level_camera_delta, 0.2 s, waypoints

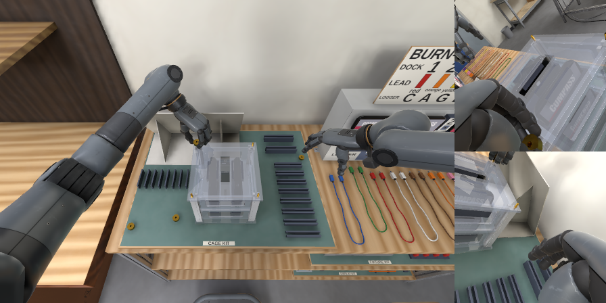R 292 511 376, 0 100 0, -64 0 76, 96, tips 17 -13 122, 29 106 123, 6 106 125, -18 107 121. L -106 544 472, 0 100 0, -91 0 40, 16, tips 17 -29 124, 25 -61 125, 6 -62 124, -13 -56 121. Base. Head -1 52. Camera 773, 0 78 62, 100 0 0

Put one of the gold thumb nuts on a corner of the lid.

R500500500500500500500t500500500i500500500m500500500r500499500 L500501500500520500485t500493499i500504499m500502499r500500500 B500500500
